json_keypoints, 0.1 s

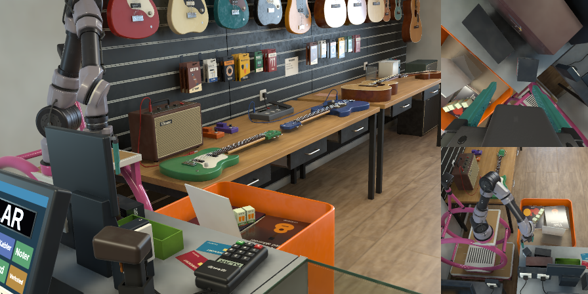R 616 -214 1092, 0 0 -100, -77 -64 0, 79. Camera 1819 -1070 1540, -62 73 -27, 77 63 -6
{"arm": {"points": [616.7, -214.4, 1211.9, 654.6, -182.8, 1091.7, 577.8, -246.0, 1092.1]}}

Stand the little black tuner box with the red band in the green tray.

{"arm": {"points": [616.6, -217.6, 1210.8, 654.5, -186.1, 1090.6, 577.7, -249.3, 1091.0]}}
